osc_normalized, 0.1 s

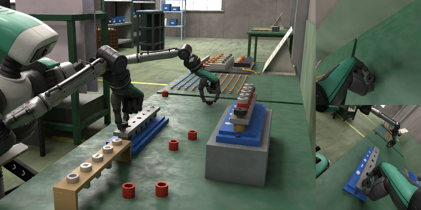R 536 -55 82, -1 -1 -100, 3 100 -1, 14, tips 15 26 124, 15 65 125, 6 45 63, -10 43 56, -22 42 51. L 700 517 25, 0 -1 -100, -95 -31 0, 17, tips 15 -24 124, 15 -69 125, 6 -44 74, -10 -40 66, -21 -39 60. Base. Camera 913 -1015 410, -27 93 -26, 96 28 0

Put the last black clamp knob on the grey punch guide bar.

[0.000, 0.000, 0.000, 0.000, 0.000, 0.000, 1.00, 0.000, 0.000, 0.000, 0.007, 0.000, 0.009, 0.000, 0.000, 0.000, 0.000, 0.000, 0.000, 0.000, 0.000, 0.000, 0.001, -0.002, -0.007, 0.000, 0.000, 0.000, 0.73, 0.000, 0.000, 0.000, 0.000, 0.010, 0.002, 0.000, 0.000, 0.000, 0.000, 0.000, 0.000, 0.000, 0.000, 0.000, 0.000, 0.000, 0.000]
